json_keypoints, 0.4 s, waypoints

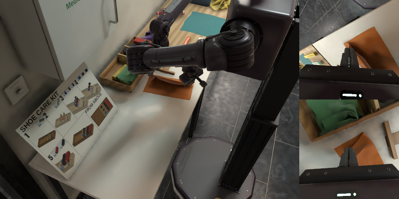R 470 -73 839, 22 4 -97, -29 -95 -10, 2. L 252 -107 838, 1 -47 -88, 57 73 -38, 2. Base. Camera 51 874 1781, 27 -61 -74, -91 -41 0
{"right": {"points": [443.7, -77.6, 956.4, 473.4, -62.6, 840.6, 467.0, -83.4, 838.3]}, "left": {"points": [250.5, -50.7, 944.1, 258.0, -98.8, 833.9, 245.7, -114.8, 842.1]}, "base": [0.0, 0.0, 0.000]}

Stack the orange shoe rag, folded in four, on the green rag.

{"right": {"points": [440.1, -44.3, 932.7, 469.1, -41.1, 815.8, 463.5, -63.3, 816.0]}, "left": {"points": [244.2, -27.6, 918.7, 252.7, -77.5, 809.3, 242.5, -95.4, 819.1]}, "base": [0.0, -0.1, 0.000]}
